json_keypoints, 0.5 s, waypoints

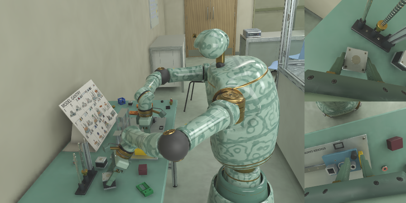R 461 97 92, 0 0 -100, 0 100 0, 27. L 593 327 32, 54 21 -82, 37 -93 0, 50. Base. Camera 234 1140 704, 17 -91 -37, -99 -15 -8
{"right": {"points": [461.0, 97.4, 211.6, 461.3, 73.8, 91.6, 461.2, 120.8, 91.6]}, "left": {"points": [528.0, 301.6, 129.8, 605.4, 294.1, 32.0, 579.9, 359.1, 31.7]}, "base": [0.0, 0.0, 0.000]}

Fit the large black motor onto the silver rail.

{"right": {"points": [454.9, 37.4, 220.4, 450.2, 8.0, 100.4, 465.3, 66.0, 100.6]}, "left": {"points": [520.9, 276.6, 151.6, 596.2, 265.9, 54.0, 580.1, 323.7, 53.7]}}
